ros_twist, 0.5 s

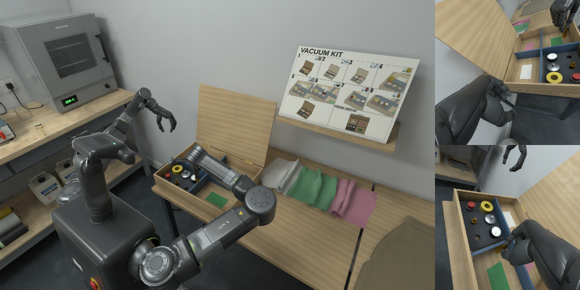R 479 23 136, 0 0 -100, 74 67 0, 0, tips 15 36 124, 17 58 125, 7 44 67, -10 42 59, -22 40 54. L 636 367 177, -15 -10 -98, -57 82 1, 31, tips 15 -23 124, 21 -70 125, 4 -70 125, -12 -70 121, -27 -72 109. Base. Camera -85 -551 903, 63 49 -60, 58 -81 -6

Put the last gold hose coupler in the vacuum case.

right_twist: {linear: {x: -0.037, y: 0.113, z: -0.058}, angular: {x: 0.00, y: 0.00, z: 0.19}}
right_gripper: {position: 0.000}
right_thumb: {thumb_x: 0.000, thumb_y: 0.000, thumb_z: 0.000}
right_index: {index_x: 0.000, index_y: 0.000, index_z: 0.000}
right_middle: {middle_x: 0.000, middle_y: 0.000, middle_z: 0.000}
right_ring: {ring_x: 0.000, ring_y: 0.000, ring_z: 0.000}
right_little: {little_x: 0.000, little_y: 0.000, little_z: 0.000}
left_twist: {linear: {x: 0.000, y: 0.000, z: 0.000}, angular: {x: 0.00, y: 0.00, z: 0.00}}
left_gripper: {position: 0.032}
left_thumb: {thumb_x: 0.000, thumb_y: 0.000, thumb_z: 0.000}
left_index: {index_x: 0.000, index_y: 0.000, index_z: 0.000}
left_middle: {middle_x: 0.000, middle_y: 0.000, middle_z: 0.000}
left_ring: {ring_x: 0.000, ring_y: 0.000, ring_z: 0.000}
left_little: {little_x: 0.000, little_y: 0.000, little_z: 0.000}
cmd_vel: {linear: {x: 0.000, y: 0.000}, angular: {z: 0.000}}
